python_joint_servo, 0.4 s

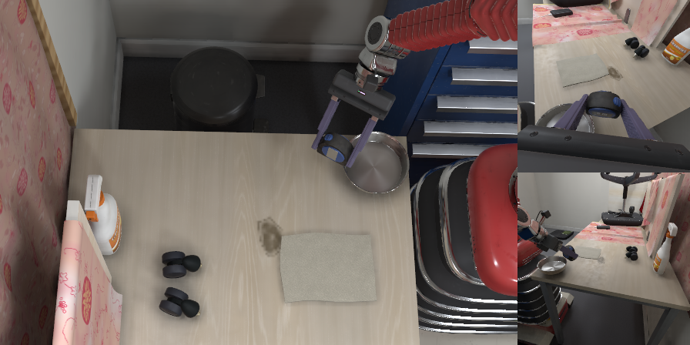R joints 33 23 124 58 56 -139, 488 -76 115, 34 62 -71, 88 -48 0, 72. Camera 723 661 1800, -4 -38 -93, -100 -1 5
arm.servo_j([0.581, 0.399, 2.156, 1.018, 0.979, -2.420])
arm.gripper.move(0.072)

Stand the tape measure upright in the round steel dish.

arm.servo_j([0.698, 0.357, 2.298, 0.901, 1.028, -2.599])
arm.gripper.move(0.062)
